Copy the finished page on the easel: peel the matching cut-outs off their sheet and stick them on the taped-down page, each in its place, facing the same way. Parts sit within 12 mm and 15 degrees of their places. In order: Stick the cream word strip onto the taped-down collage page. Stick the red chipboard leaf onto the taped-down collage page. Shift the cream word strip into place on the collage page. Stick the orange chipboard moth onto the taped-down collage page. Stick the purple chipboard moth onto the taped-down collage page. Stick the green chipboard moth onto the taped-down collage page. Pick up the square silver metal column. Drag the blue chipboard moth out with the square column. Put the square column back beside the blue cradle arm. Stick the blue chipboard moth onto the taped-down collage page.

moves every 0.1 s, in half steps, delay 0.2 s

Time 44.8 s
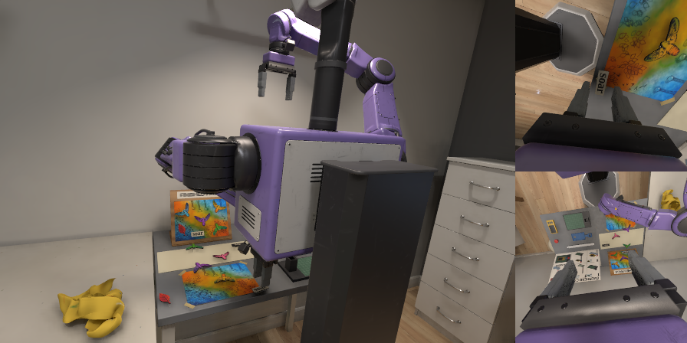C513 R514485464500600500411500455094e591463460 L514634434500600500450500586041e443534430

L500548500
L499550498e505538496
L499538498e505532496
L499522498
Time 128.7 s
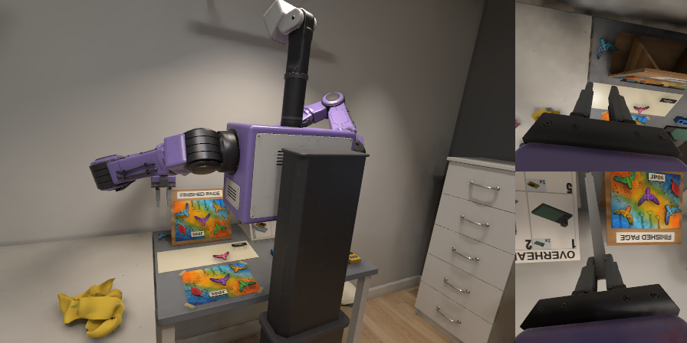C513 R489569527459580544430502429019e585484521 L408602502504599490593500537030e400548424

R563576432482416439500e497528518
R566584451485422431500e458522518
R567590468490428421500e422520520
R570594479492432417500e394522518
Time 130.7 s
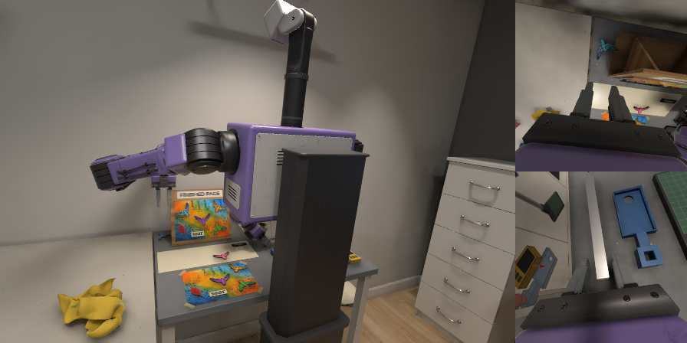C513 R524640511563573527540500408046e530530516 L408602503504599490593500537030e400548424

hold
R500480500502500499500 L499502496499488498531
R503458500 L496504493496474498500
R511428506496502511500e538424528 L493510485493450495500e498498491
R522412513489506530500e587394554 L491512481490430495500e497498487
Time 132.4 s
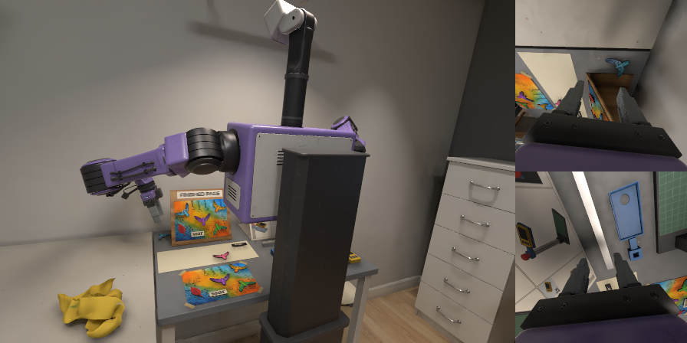C513 R535617518500600499527499404046e596506529 L404619504534593513464500593061e400551416

L496572562512420490500
L497556548509440492500
L496534530507462496500
L499518517
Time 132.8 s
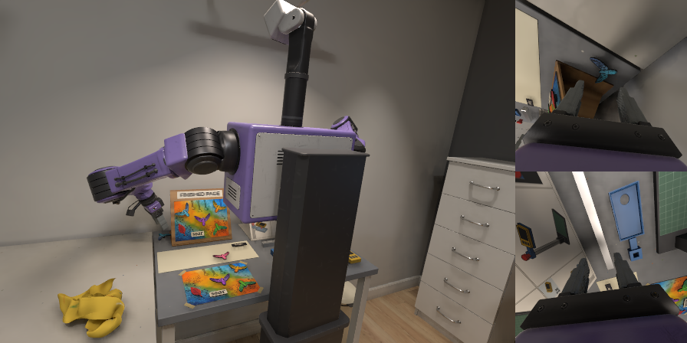C513 R535617518500600499527499404046e596506529 L403631514530590532426501567061e402557418

hold
hold
hold
hold
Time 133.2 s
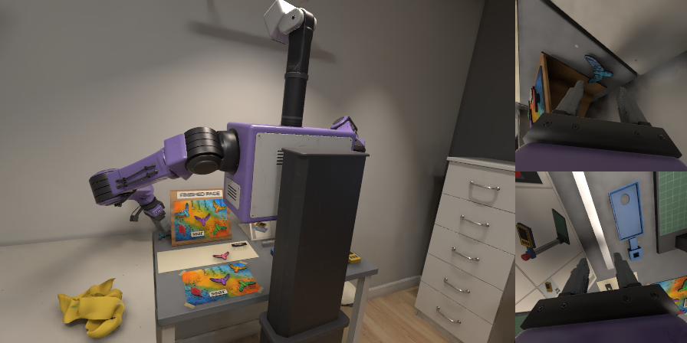C513 R535617518500600499527499404046e596506529 L403633516528589536421500561061e403557418

L500516500
L502532499
L502548499
L503550500
L501538502e514522509
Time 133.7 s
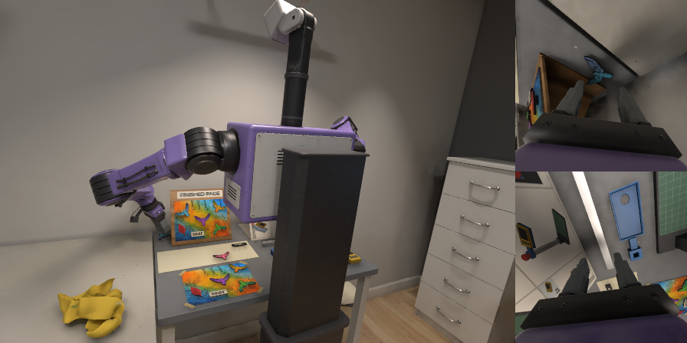C513 R535617518500600499527499404046e596506529 L403636516528589536421500561061e404559419

L500522500
hold
L499502498500500500469
hold
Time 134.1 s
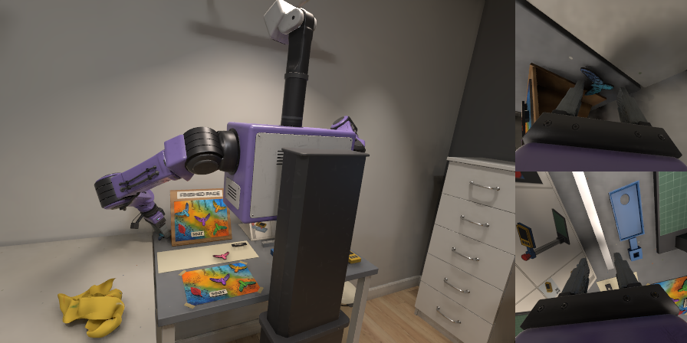C513 R535617518500600499527499404046e596506529 L403641516528589536421500561061e405561420

L500500500
hold
hold
hold
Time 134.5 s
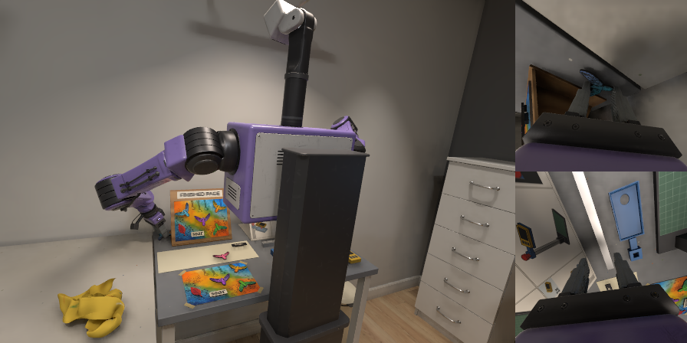C513 R535617518500600499527499404046e596506529 L403642516528589536421500561039e405562420

L502480499
L502460493500506500500
L506450461500530500500
L511452424500558500500
L515462389500586500500e481474445
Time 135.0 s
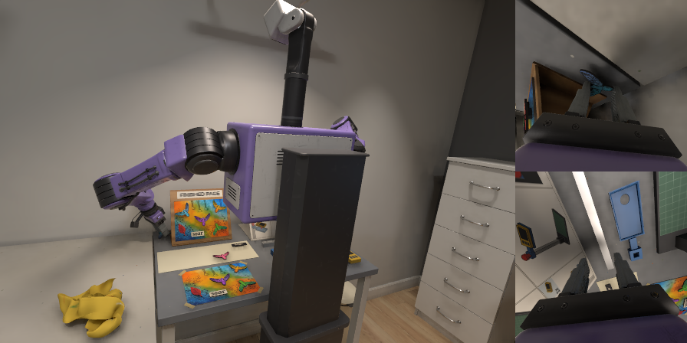C513 R535617518500600499527499404046e596506529 L403637515529589535423500564039e404559419

L518470368499602498500e484476445
L519476357499610498500e487476448
L519478354499614498500e488472450
L522480354499614498500e489472454
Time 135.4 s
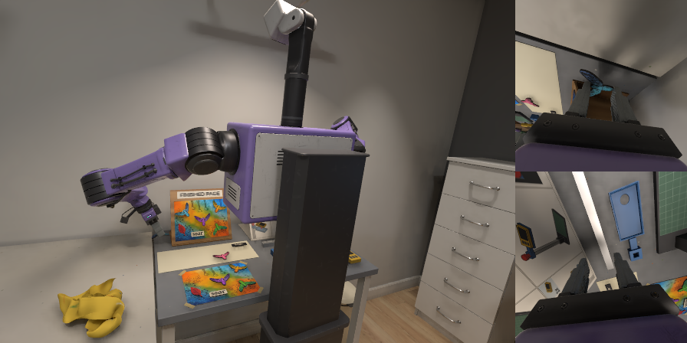C513 R535617518500600499527499404046e596506529 L405632497541589519460499591039e401555410

L528484362499614498500
L546490373497614497500
L565498385497616497500
L585504402497616500500e501500489
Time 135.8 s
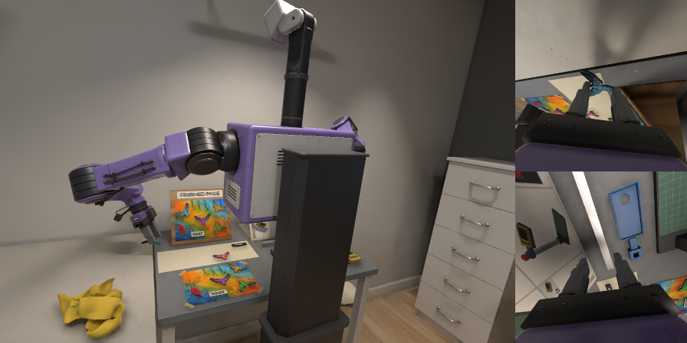C513 R535617518500600499527499404046e596506529 L409630476544590493517499599039e399551403

L600508413497616500500e505512496
L606512421497614500500e508522503
L609514424499614498500e509526508
L609514427499614498500e512532514
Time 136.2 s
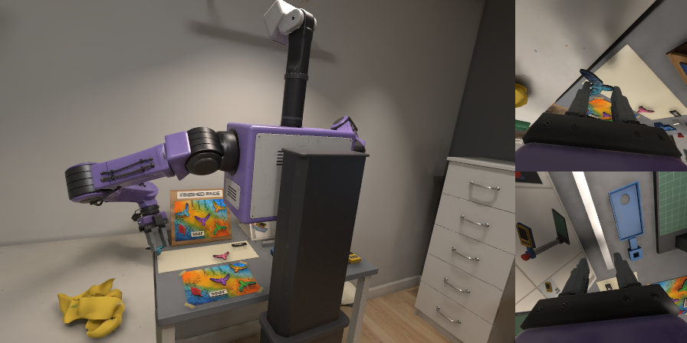C513 R535617518500600499527499404046e596506529 L423630462532589469570500571039e399551401

L608514430499614498500e514538519
L608512432500612500500e518544524
L608512435500612500500e524550527
L604512439500608500500e528554532
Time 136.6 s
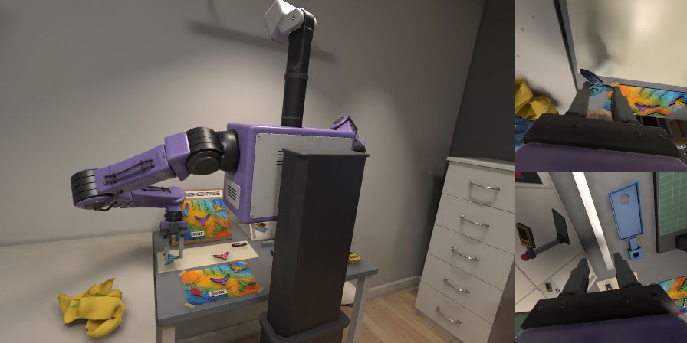C513 R535617518500600499527499404046e596506529 L439633451509589455598500519039e401556404

L597512444500602500500e532558533
L583510455500586500500e531552529
L563506466500564500500
L538504480500540500500
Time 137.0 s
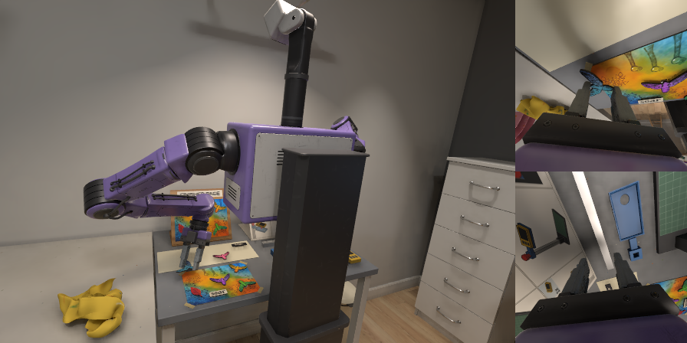C513 R535617518500600499527499404046e596506529 L454635442484589457594500465039e406565408

hold
L507502496
hold
hold
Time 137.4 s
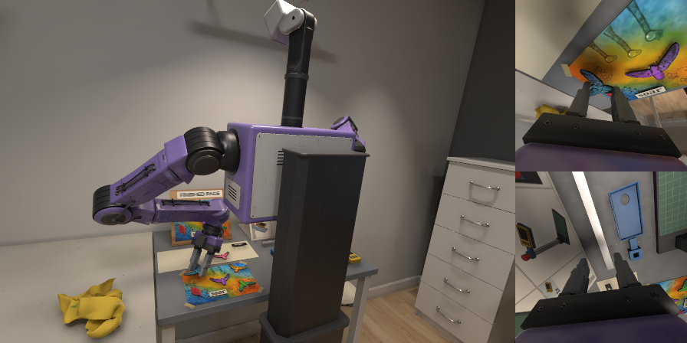C513 R535617518500600499527499404046e596506529 L459635440477589461586500450039e408568410

hold
L502514499
L500526500
L500532497
L499530498
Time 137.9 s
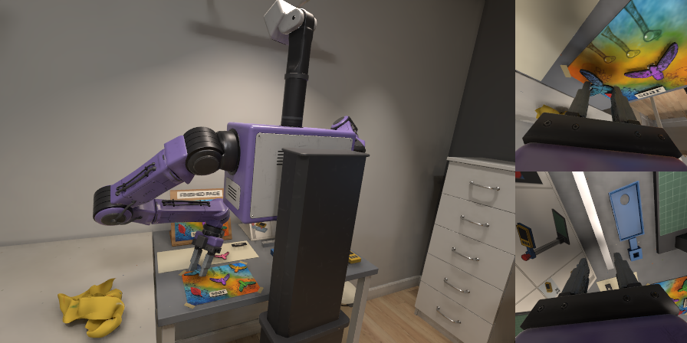C513 R535617518500600499527499404046e596506529 L460637440477589461586500450039e408568411

L500524500
L500520500
L500514500
L500510500
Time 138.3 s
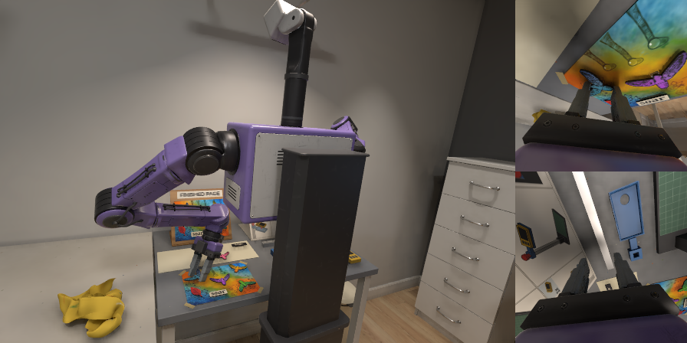C513 R535617518500600499527499404046e596506529 L459641440477589461586500449039e409570410

hold
hold
L500506500e503506492
L500502500502500499514
L500502500502500499511
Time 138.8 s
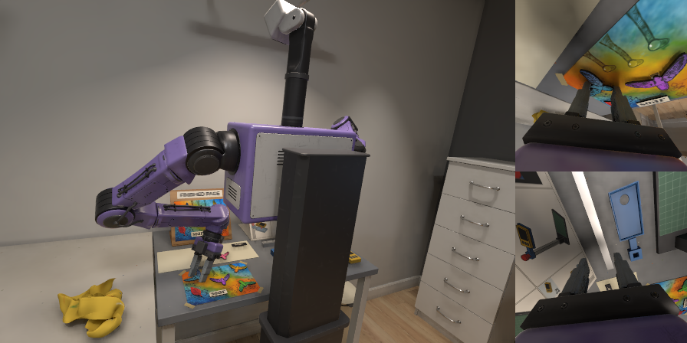C513 R535617518500600499527499404046e596506529 L459641440476589461586501449039e409570411

R500500500
L502500499500500500500
hold
hold
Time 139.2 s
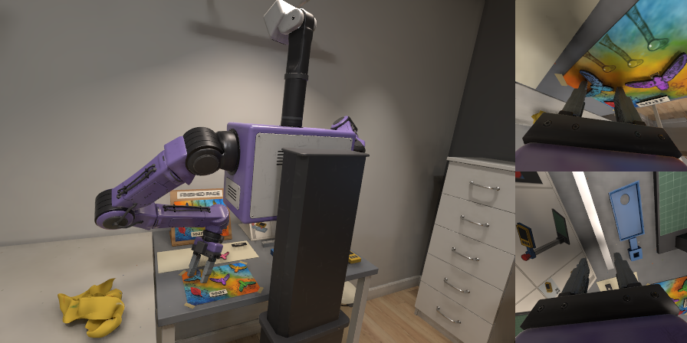C513 R535617518500600499527499404046e596506529 L459641440477589461586500449050e410570410

hold
L500484500
L498466504502500499540
L499442520510500494540
L499426541522500486540e474462483
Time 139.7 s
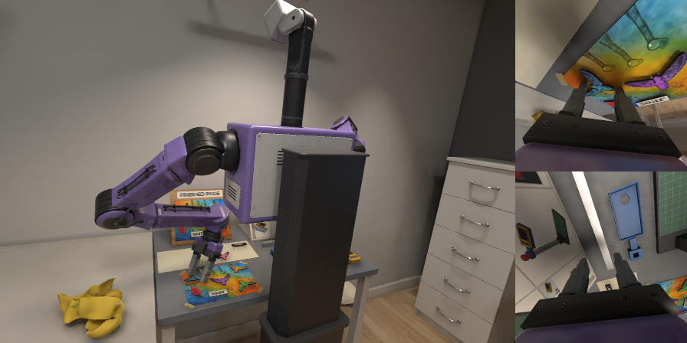C513 R535617518500600499527499404046e596506529 L459639440477589461586500449052e409569410

L497416564535500480511e471454470
L499412578544500475500e469448461
L498414584547500472500e470444460
L497418582546500473500e473446460
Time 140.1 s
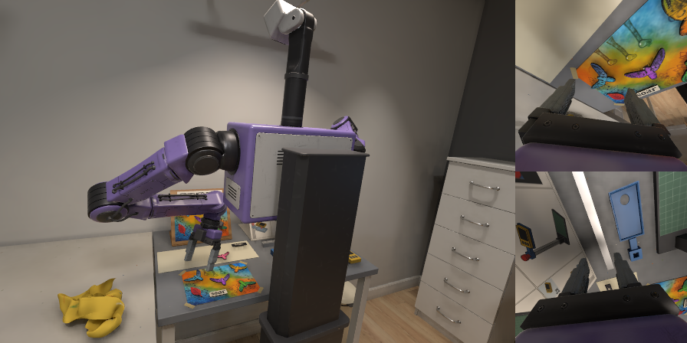C513 R535617518500600499527499404046e596506529 L459628447485596474586500450090e405563407

L497434569538500477500
L498450555530500482500
L499470535
hold
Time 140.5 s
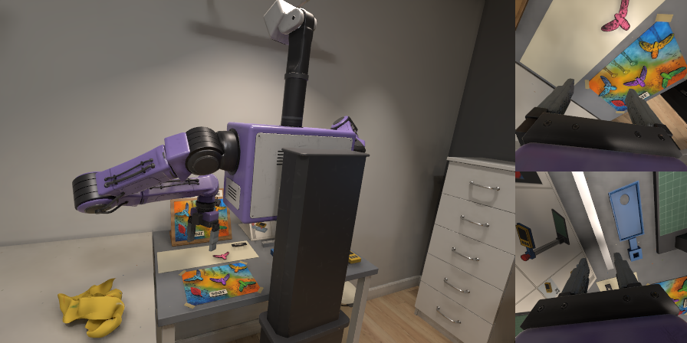C513 R535617518500600499527499404046e596506529 L459617459498600495586500450094e401555401

hold
hold
hold
hold
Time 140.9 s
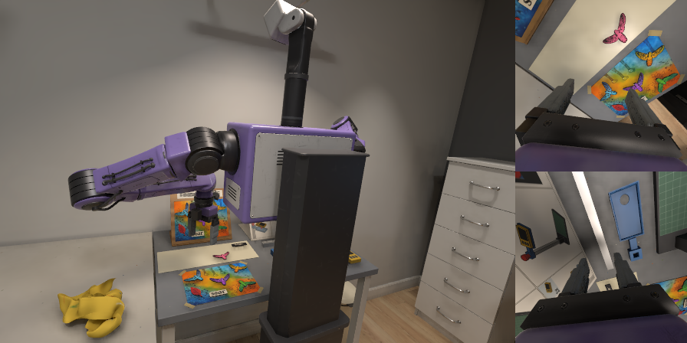C513 R535617518500600499527499404046e596506529 L459615461500600499586500450094e401554401

hold
hold
hold
hold
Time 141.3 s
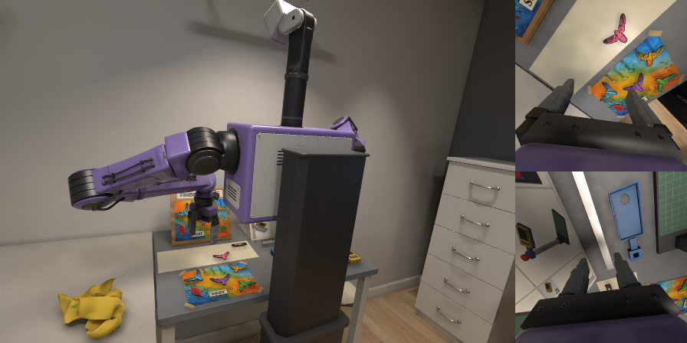C513 R535617518500600499527499404046e596506529 L459615461500600499586500450094e401554401

hold
hold
hold
hold
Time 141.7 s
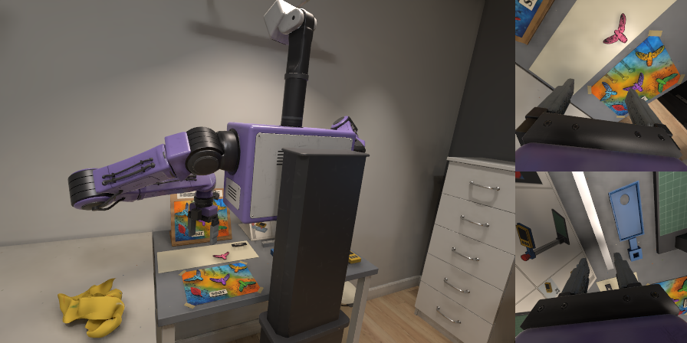C513 R535617518500600499527499404046e596506529 L459615461500600499586500450094e401554401

done
